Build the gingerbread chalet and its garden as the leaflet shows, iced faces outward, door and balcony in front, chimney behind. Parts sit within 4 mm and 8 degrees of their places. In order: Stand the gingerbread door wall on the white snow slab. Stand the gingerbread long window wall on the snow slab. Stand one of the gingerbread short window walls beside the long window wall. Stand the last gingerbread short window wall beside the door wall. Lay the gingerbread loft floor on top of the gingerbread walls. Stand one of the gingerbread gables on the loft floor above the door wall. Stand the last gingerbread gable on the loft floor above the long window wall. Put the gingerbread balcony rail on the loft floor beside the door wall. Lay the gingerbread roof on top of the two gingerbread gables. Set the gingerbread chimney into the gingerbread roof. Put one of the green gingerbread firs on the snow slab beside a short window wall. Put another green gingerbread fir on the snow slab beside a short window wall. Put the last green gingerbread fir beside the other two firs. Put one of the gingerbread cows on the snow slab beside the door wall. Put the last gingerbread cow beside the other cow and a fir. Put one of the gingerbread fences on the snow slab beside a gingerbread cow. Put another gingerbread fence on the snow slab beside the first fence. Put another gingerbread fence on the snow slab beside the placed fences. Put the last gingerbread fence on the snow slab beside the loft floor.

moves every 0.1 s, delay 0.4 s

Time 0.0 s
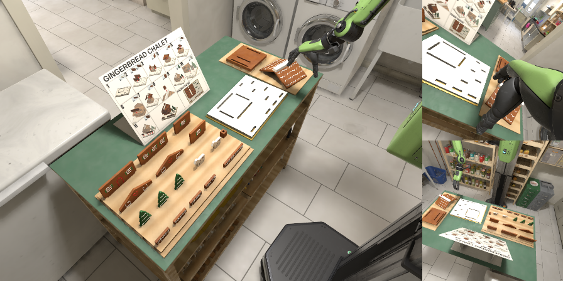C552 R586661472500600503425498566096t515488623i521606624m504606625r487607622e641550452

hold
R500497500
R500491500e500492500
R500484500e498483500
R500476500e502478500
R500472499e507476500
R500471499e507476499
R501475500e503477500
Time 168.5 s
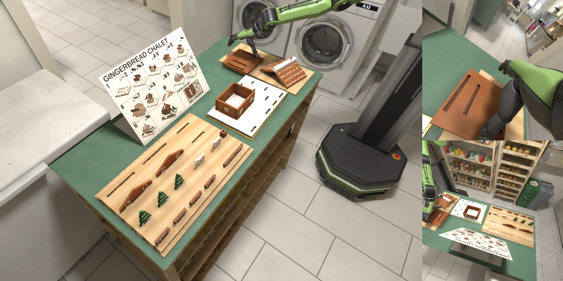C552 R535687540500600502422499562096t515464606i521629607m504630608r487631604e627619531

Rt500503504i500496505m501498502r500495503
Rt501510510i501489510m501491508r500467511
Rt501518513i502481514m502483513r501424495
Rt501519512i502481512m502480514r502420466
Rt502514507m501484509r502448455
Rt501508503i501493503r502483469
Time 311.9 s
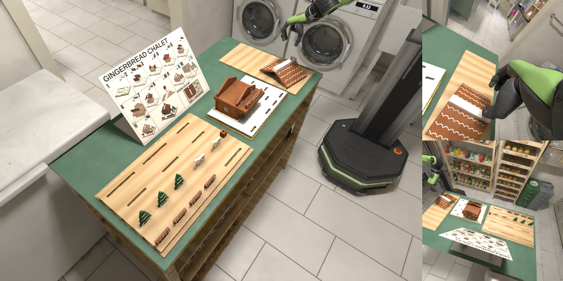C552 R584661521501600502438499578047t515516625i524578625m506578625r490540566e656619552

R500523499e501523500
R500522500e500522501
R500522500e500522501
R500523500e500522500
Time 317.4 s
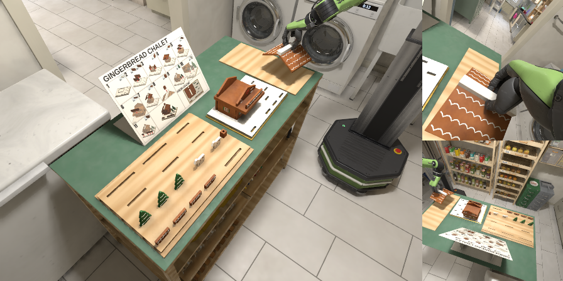C552 R585667521499600503434497575017t515531624i524563625m506563625r490542556e658625555

R509499504502489504500
R509500503501489504500
R509500503501488504500
R509500503501488503500
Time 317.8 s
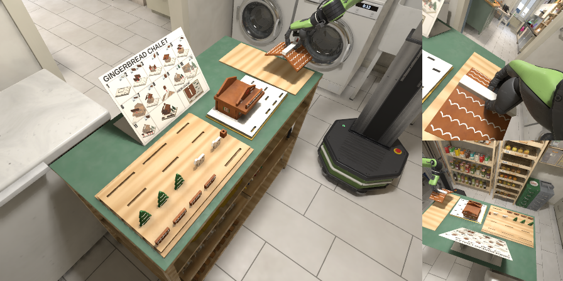C552 R588667522492600504424491564016t515531624i524563625m506563625r490542556e661625564

R508500504501488503500
R508500503501488503500
R507499503501488503500
R506499503500488503500
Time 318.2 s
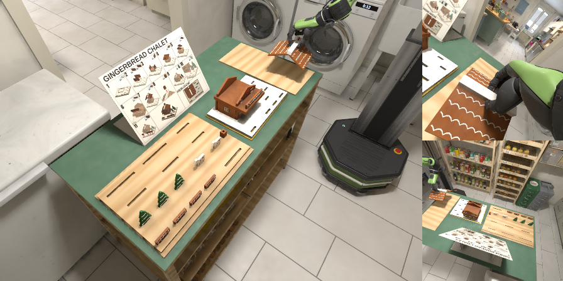C552 R592667524486599505415485550016t515531624i524563625m506563625r490542556e665623574

R505500503500488502500
R505500503501488502500
R505499503501488501500
R505499502501487501500
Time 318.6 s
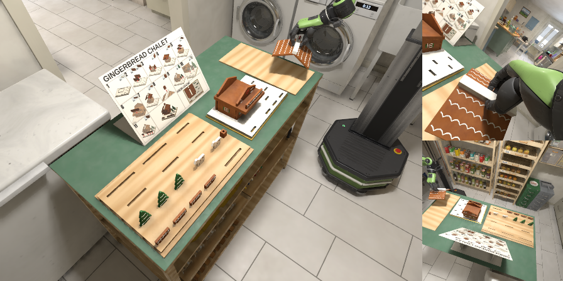C552 R595667526480598504408480534016t515531624i524563625m506563625r490542556e666617583

R504500501501487501500
R503500501501488500500
R502500501501488500500
R502499501501488500500t502515496m499492497r500501500
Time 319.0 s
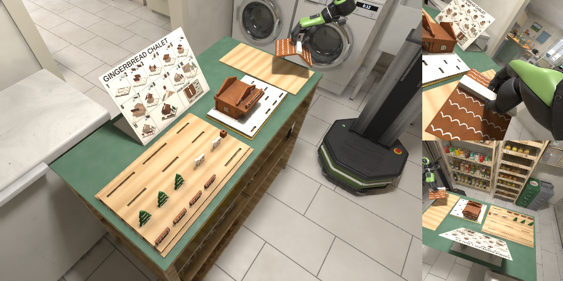C552 R597666527477597501404477516016t515531624i524563625m506563625r490542556e665609591

R501499502501488499500
R500499501502488499500
R499500500502488498500
R498499499502488498500
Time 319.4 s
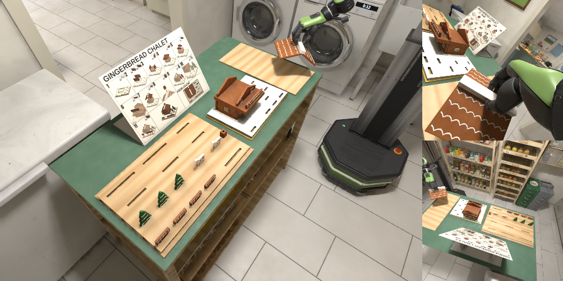C552 R599667527476597498403476498016t515531624i524563625m506563625r490542556e662599596

R497498499502488498500
R495498499502488497500
R494497498502488497500
R493496497502488497500
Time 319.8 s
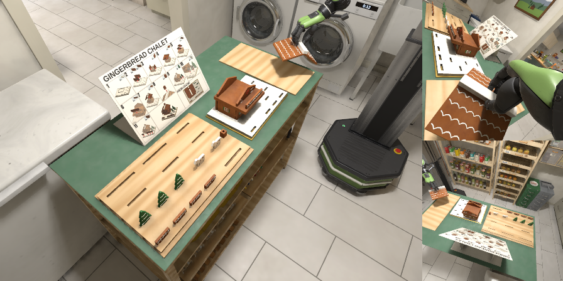C552 R599667528478598496405478480016t516531624i524562625m506562625r490543556e656588597

R491496496502488497500
R490495496502488497500
R487493495502488497500
R486490494502488497500
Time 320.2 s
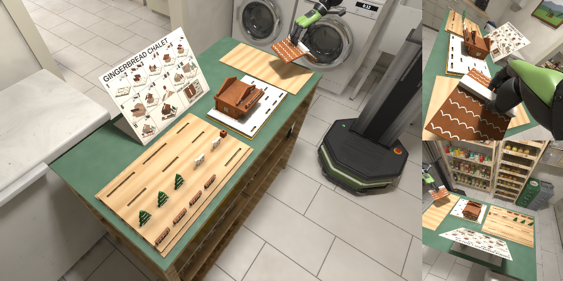C552 R597666527483598495409482462016t516531624i524562625m506562625r490543556e649577594

R484489494502489497500
R483487494502490497500
R481485494502490497500
R479482494502491497500
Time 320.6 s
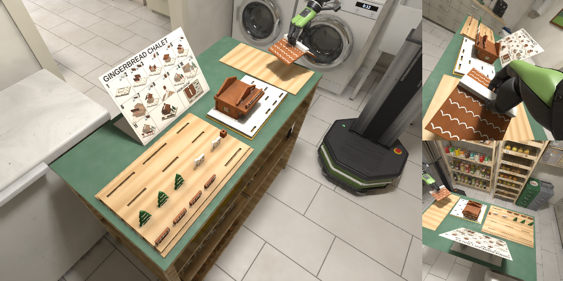C552 R593664526488599495417488446016t516531624i524562625m506562625r490543556e643567587

R477480494502492498500
R477477493502492498500
R477475493501493498500
R478474493501494499500t500515495
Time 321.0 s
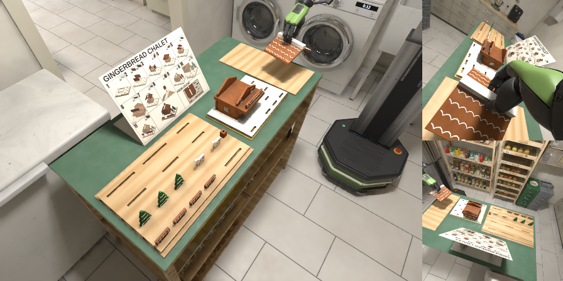C552 R586659523494600497426493433016t516531624i524562625m506562625r490543556e637559578

R482476495501495500500
R486480497501496500500
R490484499501497500500
R493488498501498500500
